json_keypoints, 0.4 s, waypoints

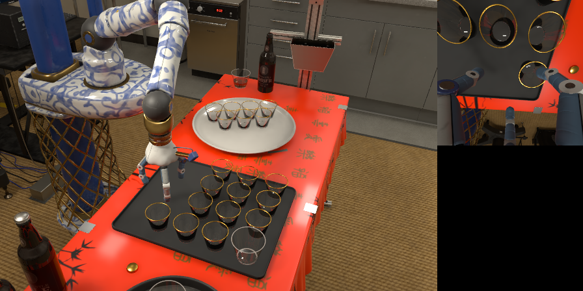R 453 -308 120, 1 -1 -100, -41 -91 1, 100, tips 0 -58 147, 50 29 147, -51 29 147. Base. Camera 913 -1038 865, -30 75 -58, 92 38 1
{"arm": {"points": [452.4, -306.4, 240.0, 478.0, -252.9, 119.6, 428.3, -362.3, 120.4], "thumb": [0.0, -58.0, 146.7], "index": [50.1, 29.2, 147.1], "middle": [-50.5, 29.1, 146.7]}, "base": [0.0, 0.0, 0.000]}

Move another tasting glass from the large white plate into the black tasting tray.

{"arm": {"points": [432.8, -180.1, 239.6, 428.6, -120.6, 119.5, 437.2, -240.2, 119.8], "thumb": [0.0, -58.5, 146.7], "index": [50.5, 29.3, 147.0], "middle": [-50.2, 28.8, 146.7]}}
